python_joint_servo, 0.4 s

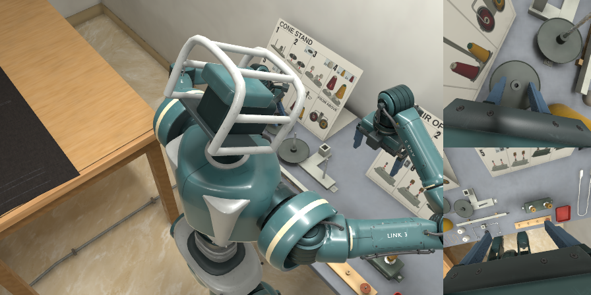R joints 89 40 -62 113 -79 115 -104, 386 -158 358, 0 0 -100, 0 -100 0, 110. L joints 51 57 -71 76 -77 60 -73, 494 312 39, 9 -47 -88, -98 -19 0, 45. Torso joints 475. Base. Camera -305 -487 1271, 34 53 -78, 79 -61 -6
right.servo_j([1.551, 0.699, -1.082, 1.978, -1.385, 2.010, -1.823])
right.gripper.move(0.110)
left.servo_j([0.898, 0.994, -1.235, 1.318, -1.349, 1.051, -1.279])
left.gripper.move(0.045)
torso.move(0.475)
base.move(0.000, 0.000, 0.000)

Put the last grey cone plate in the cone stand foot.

left.servo_j([0.884, 0.977, -1.237, 1.291, -1.350, 1.036, -1.298])
